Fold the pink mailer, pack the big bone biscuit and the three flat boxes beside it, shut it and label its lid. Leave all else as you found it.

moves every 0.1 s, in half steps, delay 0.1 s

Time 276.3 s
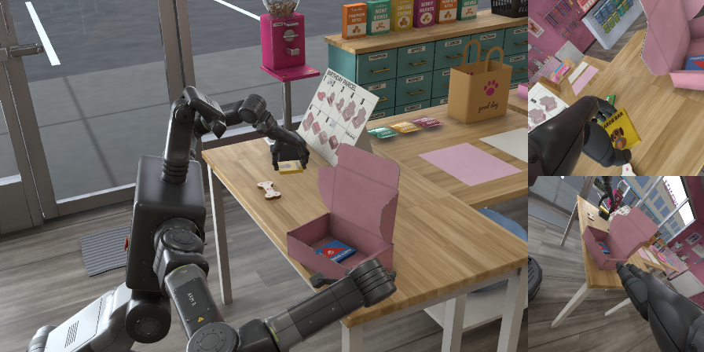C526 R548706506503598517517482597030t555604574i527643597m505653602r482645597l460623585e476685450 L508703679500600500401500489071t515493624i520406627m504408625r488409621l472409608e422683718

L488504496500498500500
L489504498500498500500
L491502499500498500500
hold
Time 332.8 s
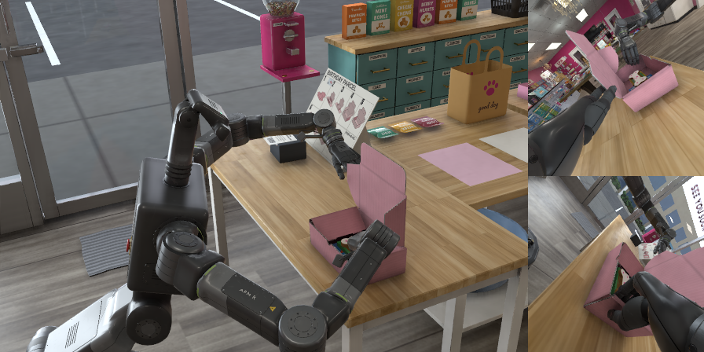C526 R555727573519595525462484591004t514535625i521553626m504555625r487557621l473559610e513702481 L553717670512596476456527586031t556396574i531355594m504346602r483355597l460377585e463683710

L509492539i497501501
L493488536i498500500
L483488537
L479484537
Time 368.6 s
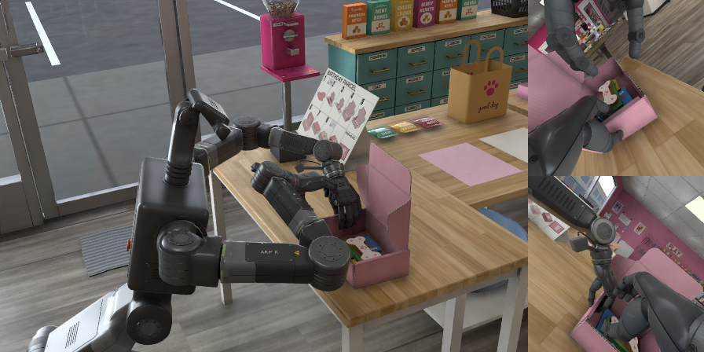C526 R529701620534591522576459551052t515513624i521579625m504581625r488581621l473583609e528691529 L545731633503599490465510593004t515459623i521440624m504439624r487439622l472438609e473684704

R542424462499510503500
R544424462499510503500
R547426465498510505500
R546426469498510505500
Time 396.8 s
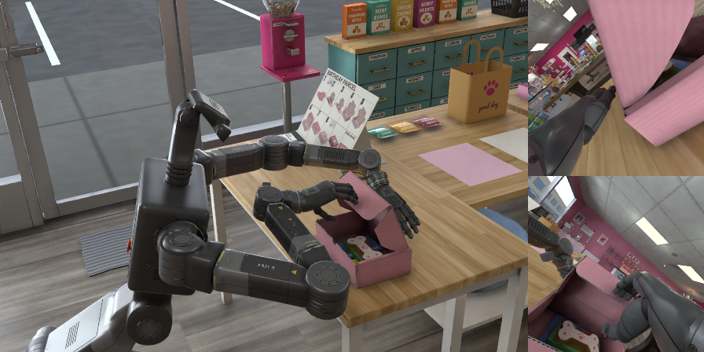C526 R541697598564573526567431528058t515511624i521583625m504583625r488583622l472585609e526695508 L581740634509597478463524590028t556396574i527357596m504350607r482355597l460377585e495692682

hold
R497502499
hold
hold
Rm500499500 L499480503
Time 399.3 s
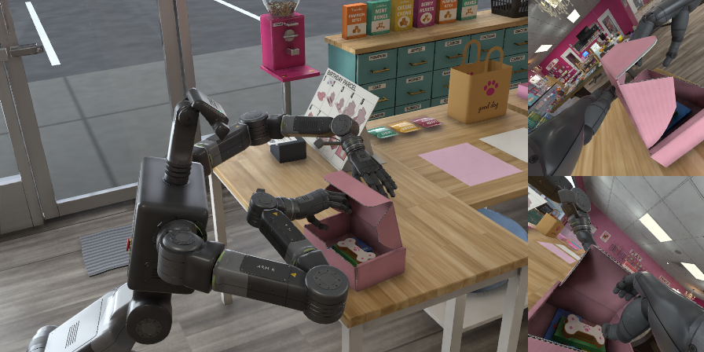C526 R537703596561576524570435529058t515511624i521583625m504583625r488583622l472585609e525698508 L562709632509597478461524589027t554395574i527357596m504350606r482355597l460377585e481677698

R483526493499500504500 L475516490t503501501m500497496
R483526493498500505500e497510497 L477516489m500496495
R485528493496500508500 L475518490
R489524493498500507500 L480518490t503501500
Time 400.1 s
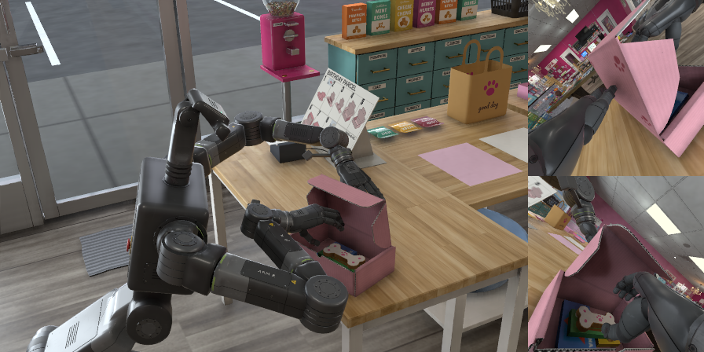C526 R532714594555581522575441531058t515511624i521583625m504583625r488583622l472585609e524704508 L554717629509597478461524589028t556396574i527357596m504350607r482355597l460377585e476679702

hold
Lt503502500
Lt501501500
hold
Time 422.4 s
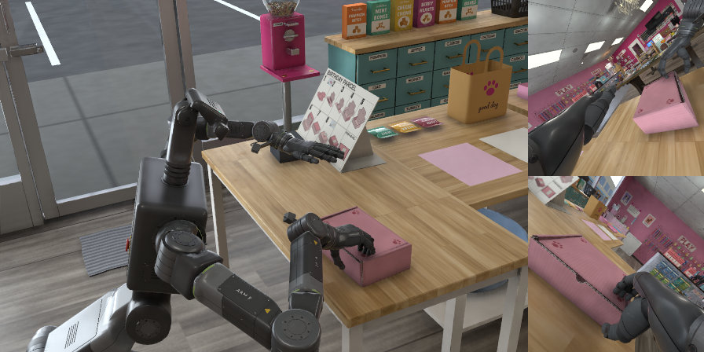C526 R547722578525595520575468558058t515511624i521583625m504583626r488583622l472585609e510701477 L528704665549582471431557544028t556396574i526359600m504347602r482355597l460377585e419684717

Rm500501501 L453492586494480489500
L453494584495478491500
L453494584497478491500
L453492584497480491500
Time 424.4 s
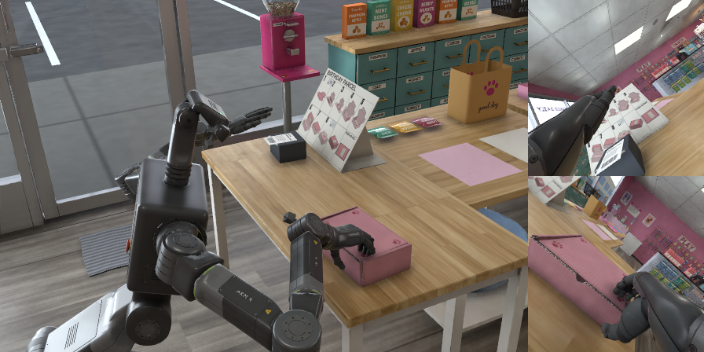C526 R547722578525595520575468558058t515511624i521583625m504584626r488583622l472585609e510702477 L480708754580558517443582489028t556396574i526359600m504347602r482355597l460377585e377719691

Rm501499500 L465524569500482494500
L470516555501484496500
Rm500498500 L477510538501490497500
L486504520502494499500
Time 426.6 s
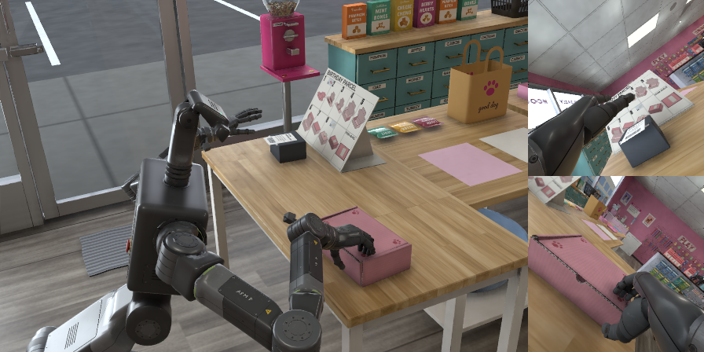C526 R547722578526595520575468558058t515511624i521583625m504584625r488583622l472585609e510702477 L472713770579554528449584482053t576438602i524376615m504364616r484366607l462380589e381725691

Li499508503m500516503r502515506
Lt481520497r501508503l503507505
Rm500495500 Lt493508498
L502500499t493494500i500503500m500506500r500508501l501505503
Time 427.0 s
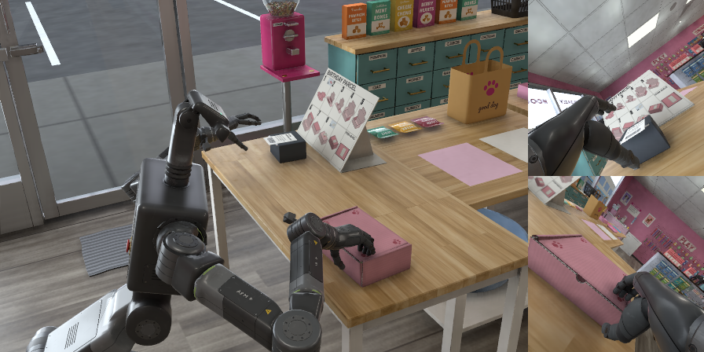C526 R547722578526595520575468558058t515511624i521583625m504584625r488583622l472585609e510702477 L472713770579554528449584482096t522509624i521398625m504393625r487391621l471394601e381725691

L506506500t494489501i500508500m500512500r500512500l502508504
L511514502t496489500i500508499m500513500r500512500l501508504
L516520503t499490500m500513500r500512500
L521520505t500489500i500507499m500512500r500512500l500505503
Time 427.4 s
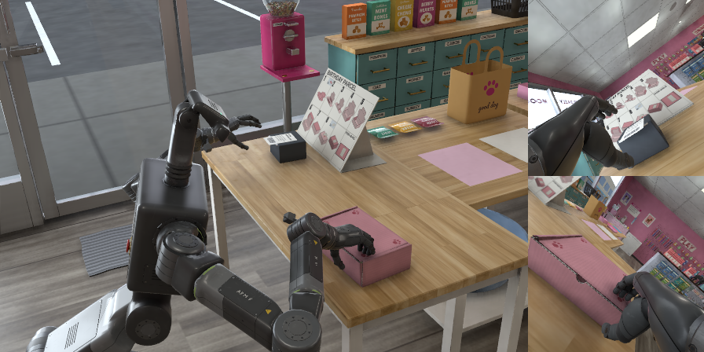C526 R547722578525595520575468558058t515511624i521583625m504583625r488583622l472585609e510702477 L473715770579554528449584482081t515501625i521407626m504404625r488403622l472402606e382726691

L525518504t500487500i500511500m500512500r500512500l500509503
L525516506t500488500i500513500m500512500r500512500l501510503
L526516508t500489500i500512500m500512500r500512500l500510501
L528512507t500490500i500512500m500512500r500512500l500507499
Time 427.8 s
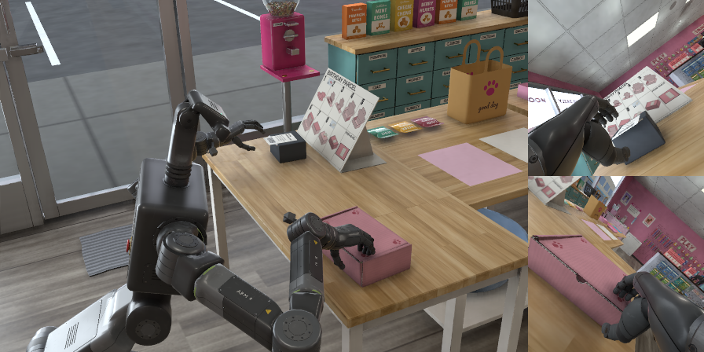C526 R547722578526595520575468558058t515511624i521583625m504583625r488583622l472585609e510702477 L478720772579554528449584482054t515487624i521418625m504418625r488418622l473414610e386728693

L528506507t500491500i500511500m500510500r500510500
L528502507t500492500i500505500m500505500r500505500l500507499
Rm501495500 L528498507t500497500i500504500m500503500r500503500l500509500
L523498507t500501500i501500500m499500500l500505500
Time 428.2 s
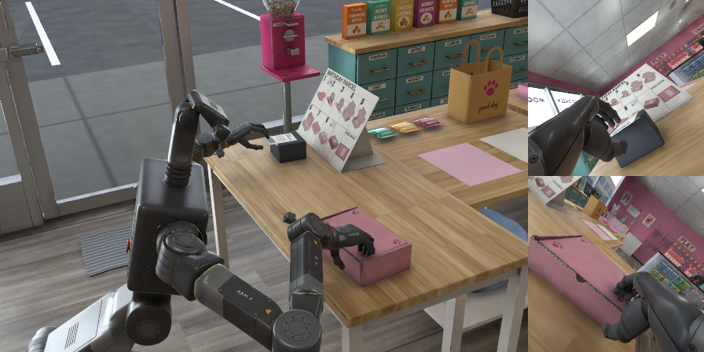C526 R547722578526595520575468558057t515511624i521583625m504583625r488583622l472585609e510702477 L484722774579554528449584483030t515476624i521431625m504431625r488431622l473422609e391728695

L520498504t500496499i500504500m500502500l500505500
L511498502t500498500i500501500m500501500l500502500
Lt500495499i500502500
Lt500501500i500499500
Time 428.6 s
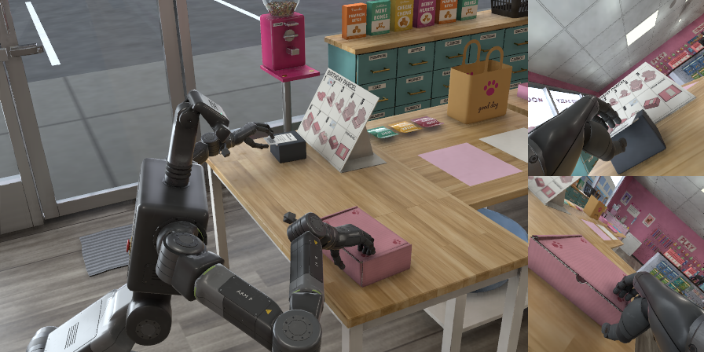C526 R547722578526595520575468558057t515511624i521583625m504583625r488583622l472585609e510702477 L488722775579554528449584482025t515473624i521433625m504433625r488432622l473430609e394728697

L499496498t500501500
hold
Lt500499500i500503500m500502500r500503500l500503500
L501498497t500496500i500505500m500505500r500505500l500505500
Lt500493500i500507500m500507500r500507500l500507500
L501496497t500491500m500505500
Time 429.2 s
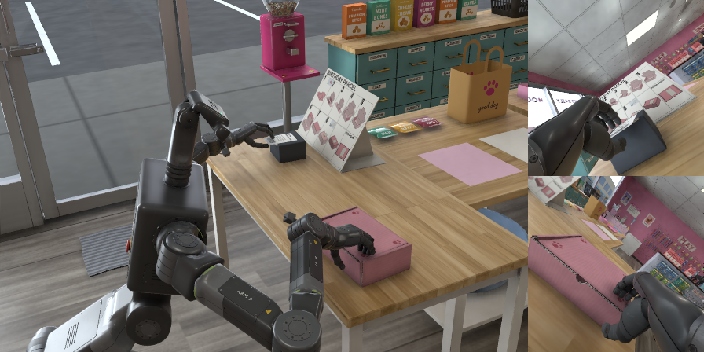C526 R547722578526595520575468558057t515511624i521583625m504583625r488583622l472585609e510702477 L488722775579554528449584482022t515472624i521435625m504435625r488434622l473432609e394728697

Lt500497500i500505500m500505500r500505500l500505500
Lt500497500i500505500m500505500r500505500l500505500
Lt500501500i500501500m499500500
Lt500495499i500503499m500500499r500502500l500502500
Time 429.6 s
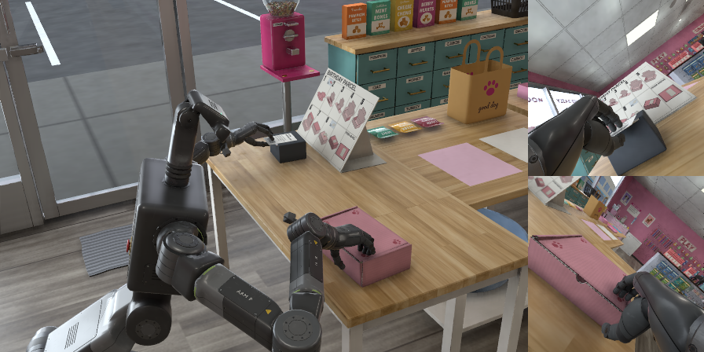C526 R547722578526595520575468558057t515511624i521583625m504583625r488583622l472585609e510702477 L488722775579554528449584482009t515466624i521442626m504442625r488441622l472439609e394728698

Lt500499500i500501500m500501500
Lt500499500m500501500
Lt500496499i500503499m500502500r500502500l500503500
Rm500495500 Lt501491497i500506498m500503499r500500499l500499500
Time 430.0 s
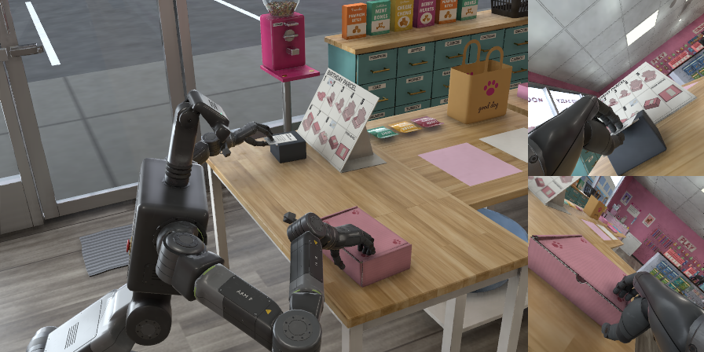C526 R547722578526595520575468558057t515511624i521583625m504583625r488583622l472585609e510702477 L488722775579554528449584482006t515464624i521443625m504443625r488443622l472441609e394728698

Lt500500501i500502500m500502500r500502500l500502500
Lt500503501i500499500m500504500r500505500l500504500
Lt500501500i499500500m500499500r500504500
Lt501493498i500502499m500500499r500503500
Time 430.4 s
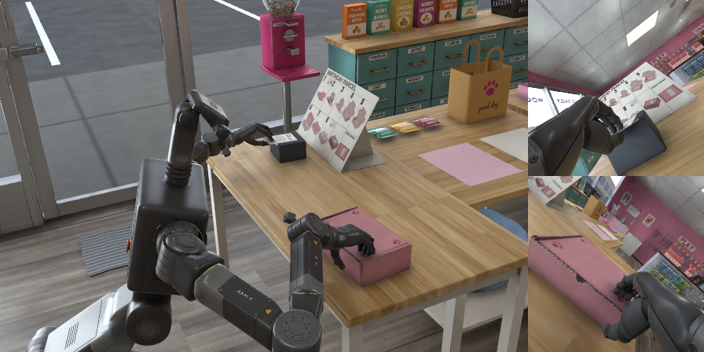C526 R547722578526595520575468558057t515511624i521583625m504583625r488583622l472585609e510702477 L488722775579554528449584482004t515464624i521445625m504445625r488445622l472443609e394728698

Lt501488496i500505498m500500499
Lt501490497i500505498m500502499
Li499506498r500503499
hold
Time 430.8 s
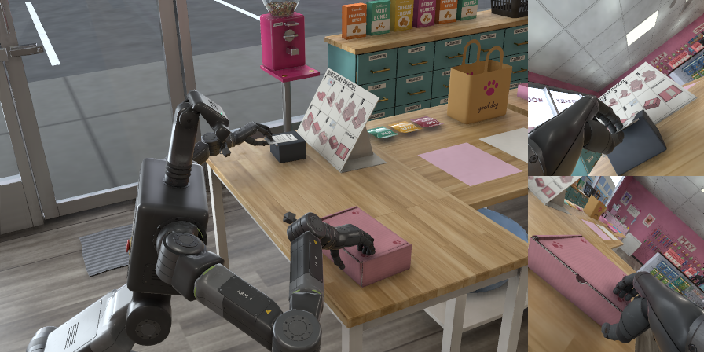C526 R547722578526595520575468558057t515511624i521583625m504583625r488583622l472585609e510702477 L488722775579554528449584483001t516461623i521445625m504444624r487447622l472447609e394728698

hold
Rm501494500
hold
hold
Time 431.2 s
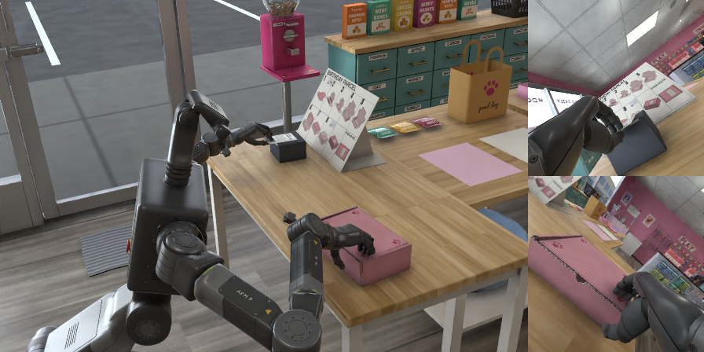C526 R547722578526595520575468558057t515511624i521583625m504583625r488583622l472585609e510702477 L488722775579554528449584483001t516461623i521445625m504445624r487448622l472447609e394728697

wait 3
L499498498
hold
Rm501495499
hold
hold
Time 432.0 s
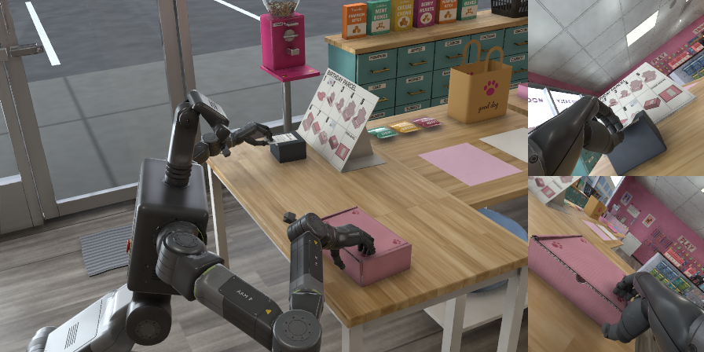C526 R547722578526595520575468558057t515511624i521583625m504583625r488583622l472585609e510702477 L488722775579554528449584483001t516461623i521446625m504445624r487448622l472447609e394728697

Rm500495500 L497496499
L497494499498500501500
L499490498
Rm500496500 L501486497t499492497i500504499r501503499
L501484497
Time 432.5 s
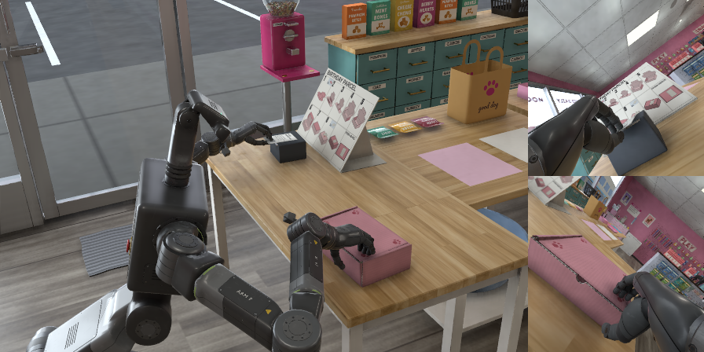C526 R547722578526595520575468558057t515511624i521583625m504583625r488583622l472585609e510702477 L488721775580554527449584482001t516461623i521446625m504445624r487448622l472447609e394727698

L500484500e495486504
L500484500
L502486499
L501488497i500505498m500501500l500501500
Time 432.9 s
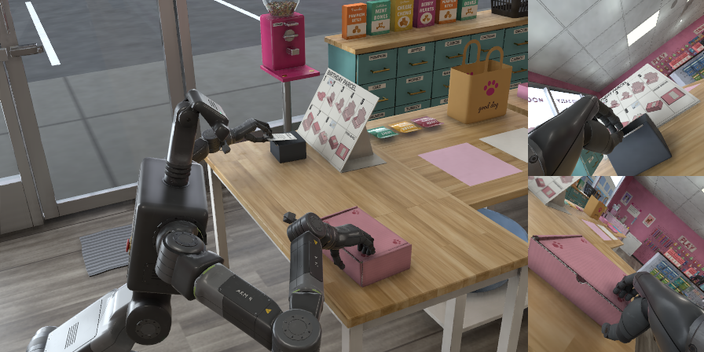C526 R547722578525595520575468558057t515511624i521583625m504583625r488583622l472585609e510701477 L488718776579554527449584482000t515459623i521446625m504446624r488449622l472447609e393725698

L499490498t500494498
L499494498
hold
Lt500493498
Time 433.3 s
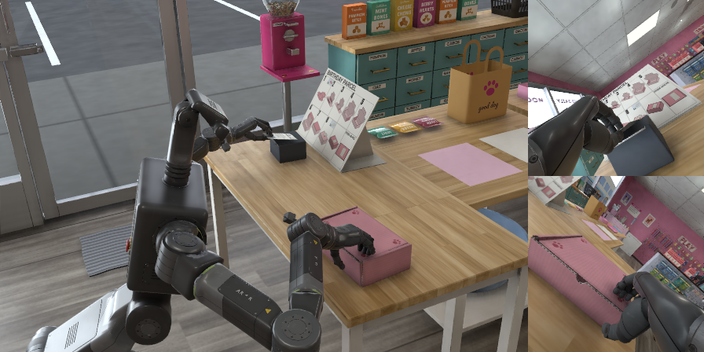C526 R547722578526595520575468558057t515511624i521583625m504583625r488583622l472585609e510702477 L489717776579554527449584482000t515459623i521447625m504446624r488450621l472448609e393724699

hold
Rm500497500 L501492497
L502482499m500501500
L504470499t501493498
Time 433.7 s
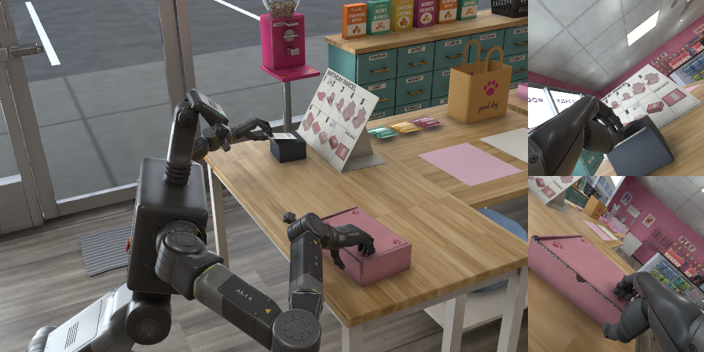C526 R547722578526595520575468558057t515511624i521583625m504583625r488583622l472585609e510702477 L489717776579554527449584482000t515459623i521446625m504446624r488450621l472448609e393724699

L504464499
L504458499r500502499
L502456499i499505498m500501500l501501500
L501452497
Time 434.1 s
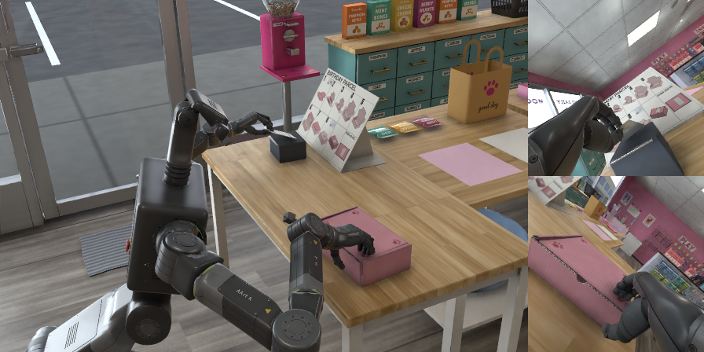C526 R547722578525595520575468558057t515511624i521583625m504583625r488583622l472585609e510702477 L489711776579554527449584482000t515458623i521446625m504447624r488450621l472448609e392720701

L499452492i500506498
L499450484i500506498
L498452475
L500460470t500494498
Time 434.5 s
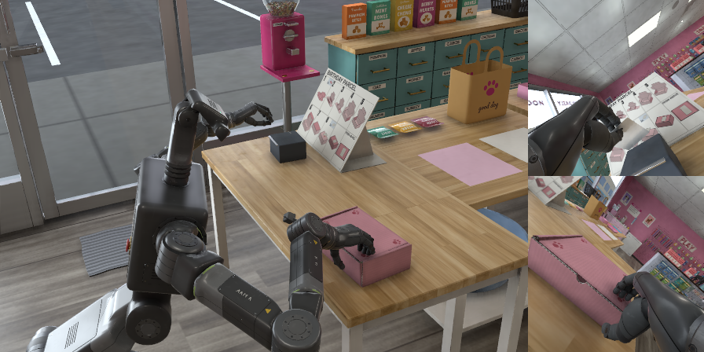C526 R547722578525595520575468558057t515511624i521583625m504583625r488583622l472585609e510702477 L490701774579555527449584482000t515458623i521446625m504447624r488450621l473449609e390715702

Rm500497501 L502470468
L502482476
hold
L501496496
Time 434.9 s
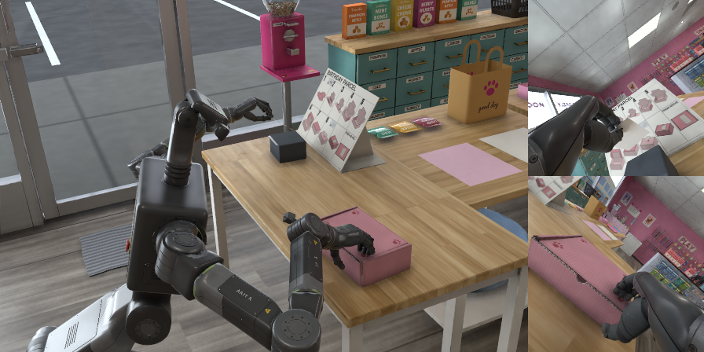C526 R547722578525595520575468558057t515511624i521583625m504583625r488583622l472585609e510702477 L490695769579554528449584482000t515458623i521446625m504447624r488450621l473449609e386711702

L501498497
Rm501497500
L502498493
R499500498 L506498475501506502500
R497494497 L510498454501514502500
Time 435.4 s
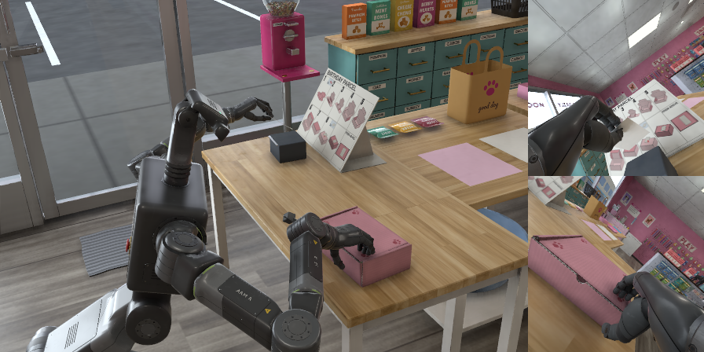C526 R547722578526595520575468558057t515511624i521583625m504583626r488583622l472585609e510702477 L490695768579554527449584482000t515458623i521446625m504447624r488450621l473449609e386711701

R497484497 L516498435499522504500e490494495
R499470498501498502500 L519498421500526506500
R505450496499490503500m499502499 L523498414500526506500
R511442494496482506500 L523500414498526507500
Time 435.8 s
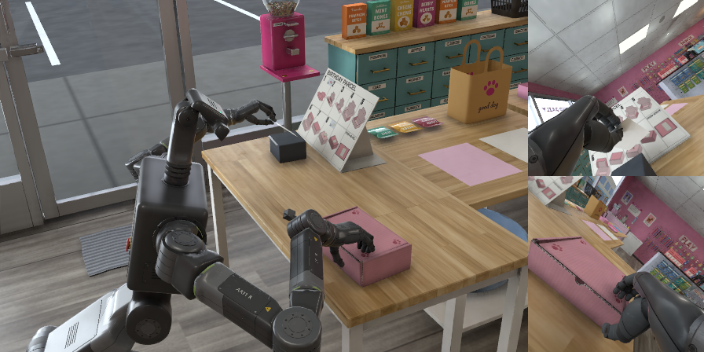C526 R547719578524595520575469559056t515511624i521583625m505580626r488583622l472585609e510700477 L494695756581557517444582489000t515458623i521446625m504447624r488450621l473449609e384710701

R518438492496478506500 L530498416498526507500
R522450490496478506500m500501500 L533496419500524506500
R526470489496478506500 L538496419500520506500
R526486489496476508500 L539494417499516504500
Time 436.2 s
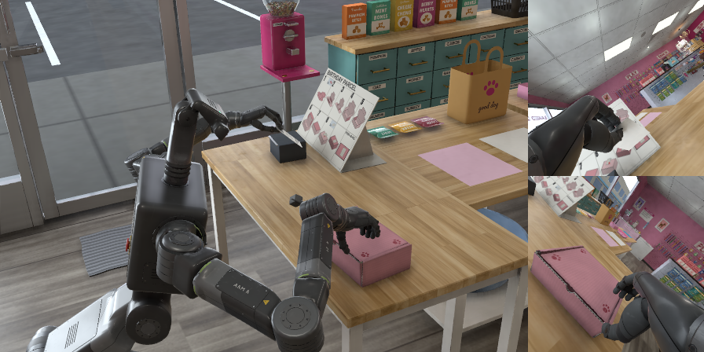C526 R550708577518596519567474570057t515511624i521583625m504582625r488583622l472585609e511693476 L500695738579561502439579499000t515458623i521446625m504447624r488450621l473449609e384708701

R526496489498476507500 L539494417501514504500
R525496487498476507500 L538494419501512504500
R525498487498476507500 L538496421501512504500
R526500489498476505500 L540496425501514504500
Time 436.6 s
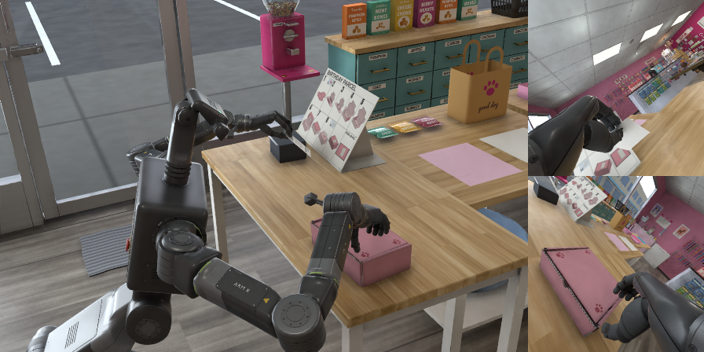C526 R556706575509598519555479581057t515511624i521583625m504582625r488583622l472585609e512692477 L508695721577564494437577506000t515458623i521446625m504447624r488450621l473449609e385704704

R528502490498478505500 L540498425501514504500
R528502490496476508500 L540498421501514504500
R528502490496476508500e517496524 L540496419501512504500
R530502490498476505500 L538494415501512504500
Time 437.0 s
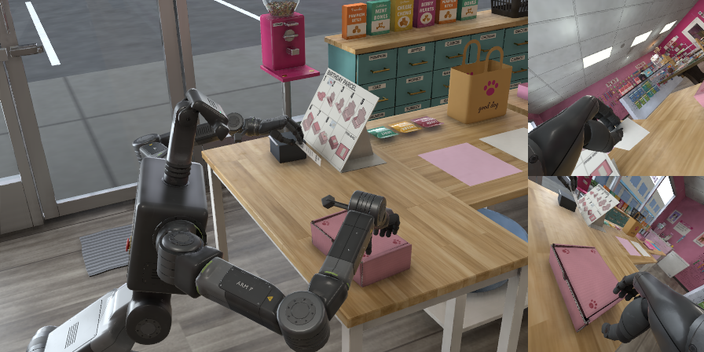C526 R561707573501598518541483589057t515511624i521583625m504582625r488583622l472585609e515693481 L517695706574566487435575513000t515458623i521447625m504447624r488450621l473449609e391697708

R535504490498478505500 L539496417501514504500
R535506492496478508500 L540496421499514504500
R537506491496478508500 L541496422499512504500
R537506489496476506500 L540496421501512504500
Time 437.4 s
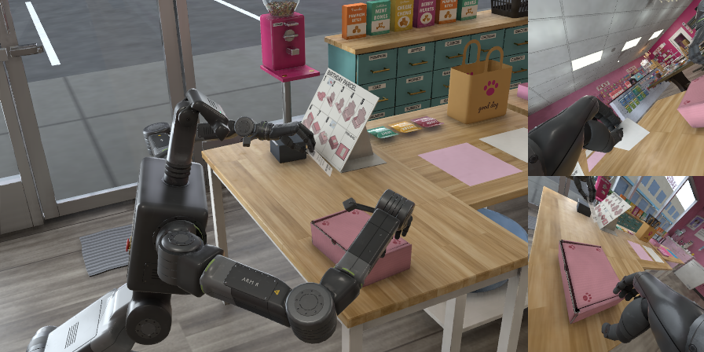C526 R568708571493599515526487596057t515511624i521583625m504582625r488583622l472585609e519692487 L526695689570568481434573519000t515458623i521447625m504447624r488450621l473449609e400689713

R535508490498478505500 L538496421501512504500
R532508493498480505500 L535496431501512504500
R526508495498484505500 L529498443501510504500
R518506496499488503500 L520498461501506502500
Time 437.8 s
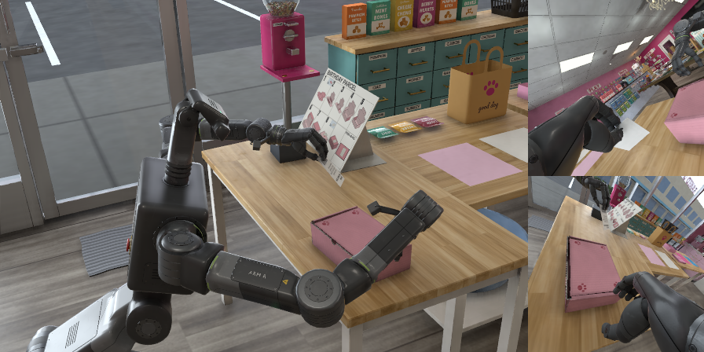C526 R576710570487598512511490599057t515511624i521583625m504582625r488583622l472585609e523691498 L534695673566571475434571526000t515458623i521447625m504447624r488450621l473449609e413685717

R508504497 L510498480
R501500497
hold
hold
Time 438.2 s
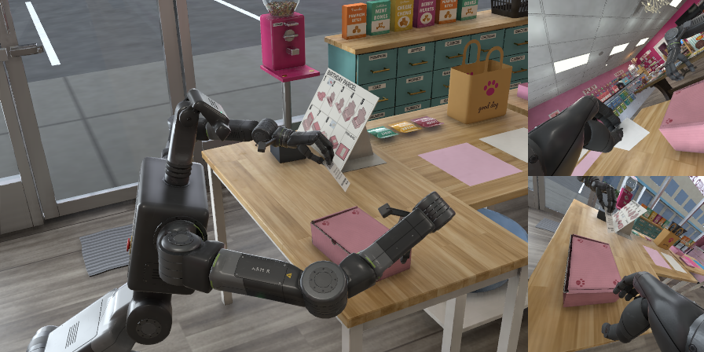C526 R578711569485598510506490599057t515511624i521583625m504582625r488583622l472585609e525690502 L537695668565572474434570527000t515458623i521447625m504447624r488450621l473449609e418684717

R499498498
hold
hold
R499496496
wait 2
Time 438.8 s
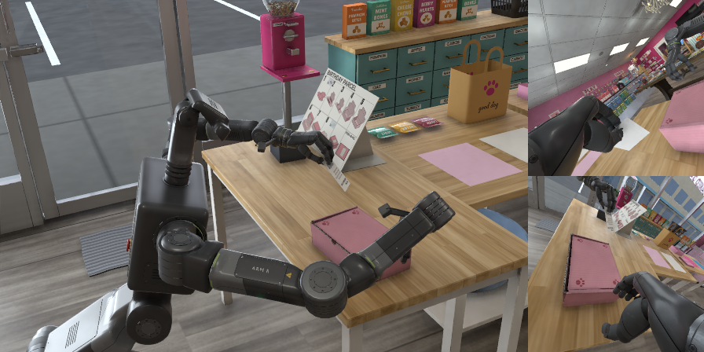C526 R578711569485598510506491599057t515511624i521583625m504582625r488583622l472585609e525690502 L537695668565571474434570527000t515458623i521447625m504447624r488450621l473449609e418684717

hold
B500499501
B498492508
B495479521
R497498492500500500500 B491465536
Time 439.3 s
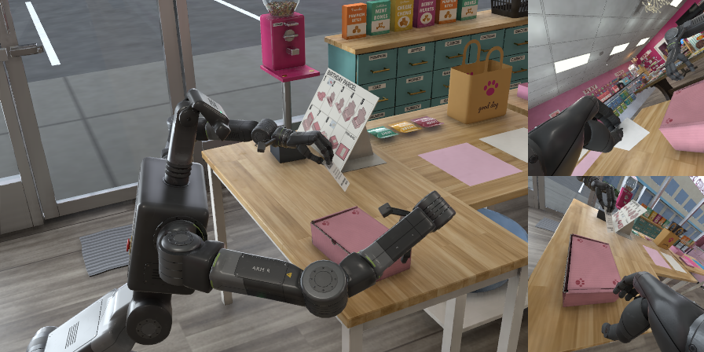C526 R579711570485598510505491599057t515511624i521583625m504582625r488583622l472585609e525690502 L536696669565571474434570527000t515458623i521447625m504447624r488450621l473449609e417684716

B489453547
B488445555
B487441558
B487441559
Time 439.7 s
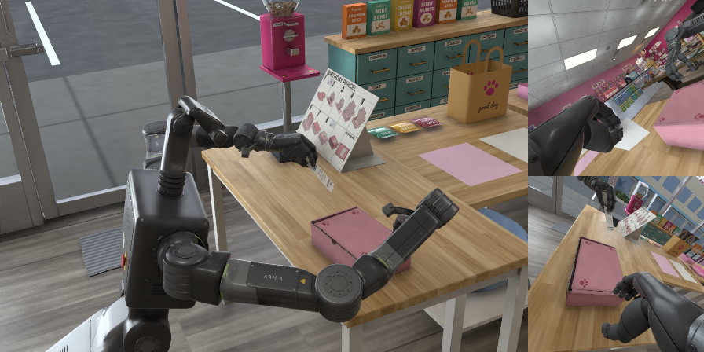C526 R578711571484598508493491599057t515511624i521583625m504582625r488583622l472585609e534690497 L523695663568571483431570518000t515458623i521447625m504447624r488450621l473449609e398684696

B488444556
B490452548
B492463537
B495477524
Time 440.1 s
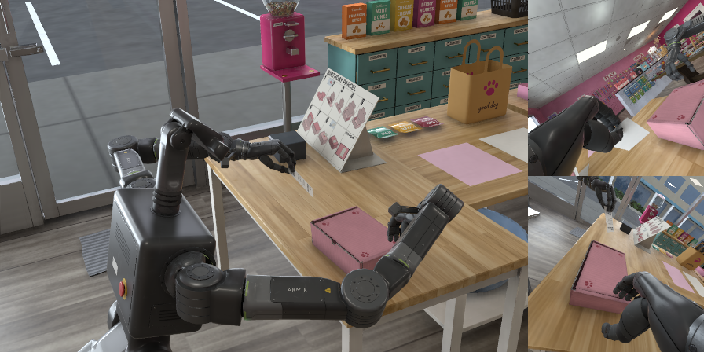C526 R576711573482598505476491597057t515511624i521583625m504582625r488583622l472585609e545689494 L507695655570571494429570507000t515458623i521447625m504447624r488450621l473449609e379684667

L498500505 B497490510
hold
hold
hold
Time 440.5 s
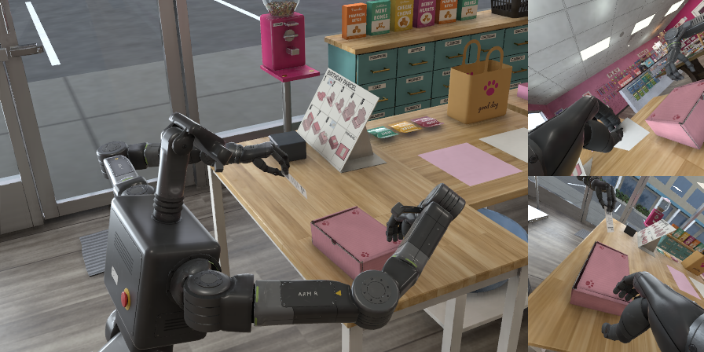C526 R576711574482598504472491596057t515511624i521583625m504582625r488583622l472585609e548690493 L504695653570572497429570503000t515458623i521447625m504447624r488450621l473449609e375684659

hold
hold
hold
R497498499
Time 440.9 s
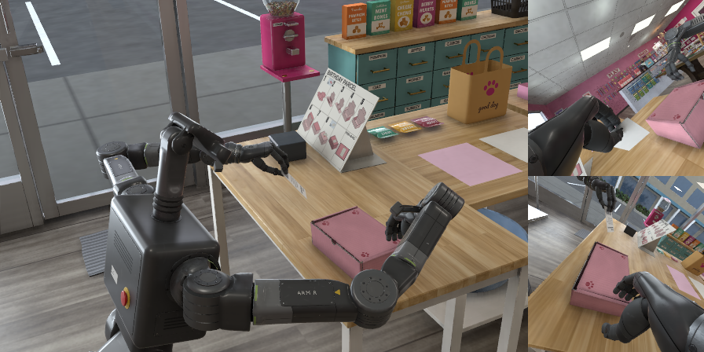C526 R576711574482598504472491596057t515511624i521583625m504582625r488583622l472585609e548690493 L503695653570571497429570503000t515458623i521447625m504447624r488450621l473449609e375684659

hold
hold
hold
Rt504502501i500504500m500501501
Rt529516499i501516499m500510501r499504500l500501500
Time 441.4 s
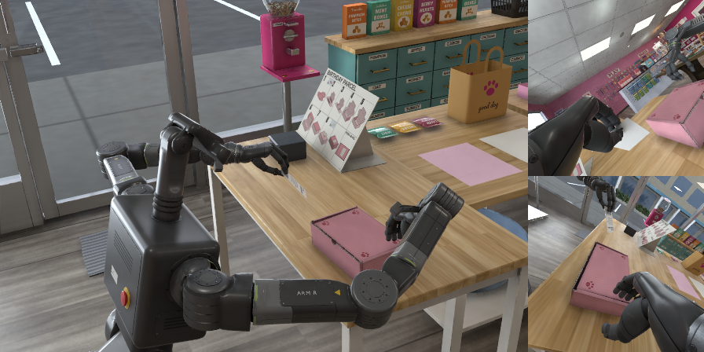C526 R576711574482598504472491596057t515511624i521583625m504582625r488583622l472585609e548690493 L503695653570571497429570503000t515458623i521447625m504447624r488450621l473449609e375684659

Rt550540487i503536491m500535499r499515500l498507498
Rt550562469i505547481m500554488r497537494l493519492
Rt522571456i505542475m500555478r496552480l490528485
Rt491558461i503525481m501536478r496543478l491526482
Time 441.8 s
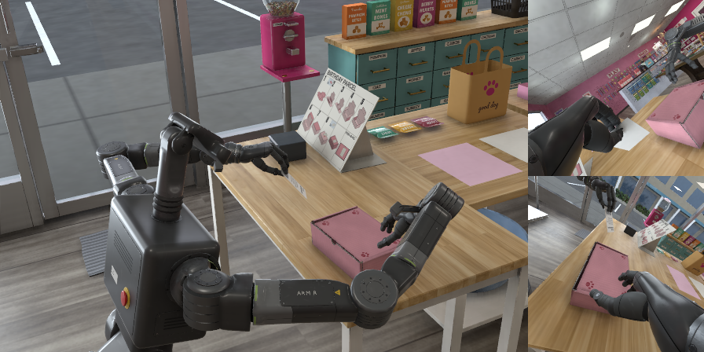C526 R576711574482598504472491596054t571557606i525625613m504627621r486610620l468598605e548690493 L503695653570571497429570503000t515458623i521447625m504447624r488450621l473449609e375684659

Rt484534476m501516488l494520483
Rt487515489i500505495m500507494r499509491
Rt495505497
Rt496501500l500501498 L506498492502498499500
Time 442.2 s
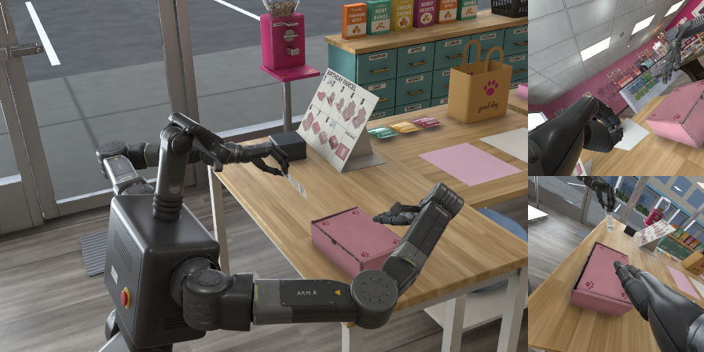C526 R576711574482598504472491596030t558603574i527643598m504653603r483644599l460623586e548690493 L503695653570571497429570503000t515458623i521447625m504447624r488450621l473449609e375684659

Rt498500501l500501498 L518496483502496499500
L528496476503494497500
Rt499501500l500502498 L536494469505490496500
Rt498501500 L542494462506488494500
